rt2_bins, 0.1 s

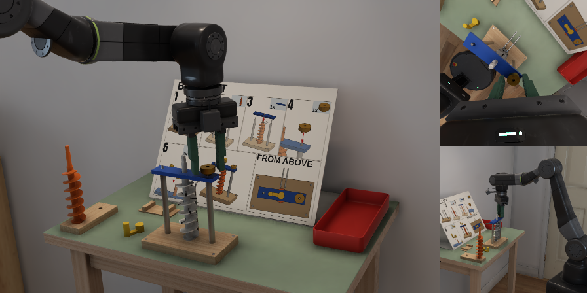R 619 -33 178, 0 0 -100, 88 -47 0, 38. Camera -67 -748 531, 68 67 -31, 69 -72 -5

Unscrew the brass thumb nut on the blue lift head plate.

0 128 128 128 128 128 86 167
